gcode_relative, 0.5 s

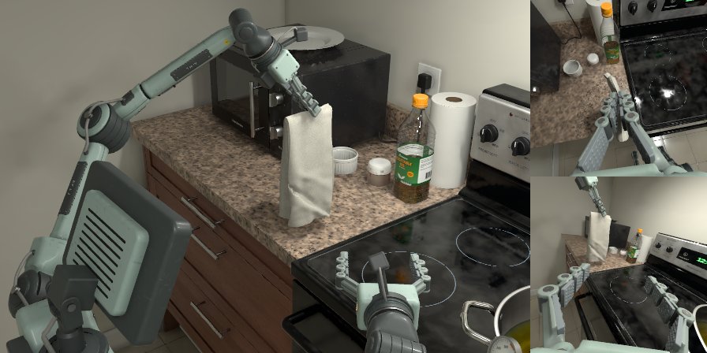R 535 -152 202, 61 78 -11, 79 -62 0, 100. L 693 245 306, 61 -10 -79, 0 -99 12, 3. Camera -81 -768 804, 48 74 -46, 84 -55 -2

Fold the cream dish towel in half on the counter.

T2 G91 G1 X-4.0 Y-31.4 Z-11.1 A-1.2 B3.3 C3.8 S5.6
